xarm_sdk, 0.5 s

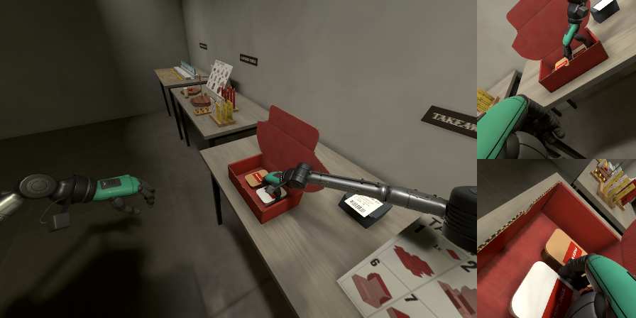R 563 -186 809, 2 -5 -100, 92 40 0, 67, tips 16 7 124, 21 89 125, 5 89 125, -13 90 122, -26 84 110. L 438 245 943, 10 -14 -99, -56 81 -17, 21, tips 15 -29 124, 21 -65 125, 4 -65 125, -13 -65 121, -27 -67 109. Base. Head -5 35. Camera 118 -7 1367, 77 -7 -63, -9 -100 1
right.set_servo_cartesian([562.8, -185.5, 809.4, 179.8, 2.9, 113.7])
right.set_gripper_position(591)
right.move_thumb(15.7, 7.2, 124.5)
right.move_index(21.3, 88.7, 125.5)
right.move_middle(4.5, 89.3, 125.3)
right.move_ring(-12.7, 89.9, 121.7)
right.move_little(-26.5, 84.4, 110.5)
left.set_servo_cartesian([438.0, 245.3, 942.9, -170.2, 0.2, -145.7])
left.set_gripper_position(183)
left.move_thumb(14.8, -29.1, 124.3)
left.move_index(21.1, -64.5, 125.3)
left.move_middle(3.7, -65.1, 125.4)
left.move_ring(-12.7, -65.2, 121.5)
left.move_little(-27.4, -67.1, 109.3)
base.move(0.0, 0.0, 0.0)
head.move(-4.9, 35.1)

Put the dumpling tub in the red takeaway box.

right.set_servo_cartesian([563.5, -186.2, 806.0, 179.7, 3.0, 113.7])
right.set_gripper_position(639)
right.move_thumb(15.8, 3.9, 124.4)
right.move_index(21.4, 91.8, 125.4)
right.move_middle(4.5, 92.8, 125.4)
right.move_ring(-12.7, 93.3, 121.7)
right.move_little(-26.5, 85.9, 110.5)
left.set_servo_cartesian([437.8, 245.3, 943.1, -170.1, 0.2, -145.7])
left.move_thumb(14.9, -28.9, 124.3)
left.move_index(21.1, -64.9, 125.3)
left.move_middle(3.7, -65.2, 125.4)
left.move_ring(-12.7, -65.5, 121.4)
left.move_little(-27.3, -67.5, 109.3)
base.move(0.0, -0.1, 0.0)
